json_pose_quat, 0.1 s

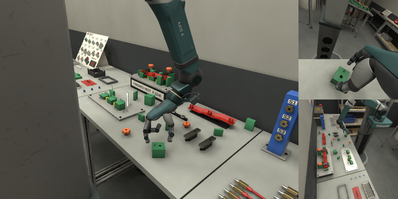R -61 -382 52, -23 9 -97, 54 84 -5, 39, tips 15 9 124, 15 84 125, 6 44 74. Base. Camera -472 -35 445, 73 -54 -42, -58 -81 3
{"arm": {"position": [-0.061, -0.382, 0.052], "rotation": [0.126, -0.284, -0.950, -0.010], "gripper": 0.039, "thumb": [0.015, 0.009, 0.124], "index": [0.015, 0.084, 0.125], "middle": [0.006, 0.044, 0.074]}, "base": [0.000, 0.000, 0.000]}

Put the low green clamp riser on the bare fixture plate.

{"arm": {"position": [-0.061, -0.382, 0.051], "gripper": 0.040}, "base": [0.000, 0.000, -0.001]}
